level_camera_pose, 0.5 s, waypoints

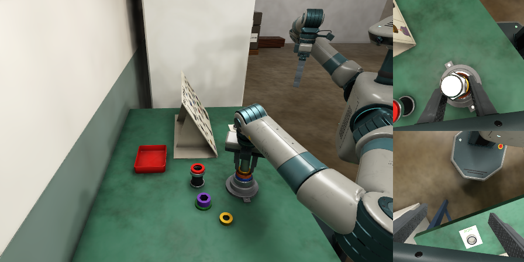R 477 343 1050, 0 100 0, -43 0 -90, 128. L 176 520 631, 12 92 37, 95 0 -30, 41. Base. Camera 616, 1 51 86, 100 -1 0
R619586512500600500457500410128 L544630408512592537595500470041 B500500500

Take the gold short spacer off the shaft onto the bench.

L544620408512592537595500469031
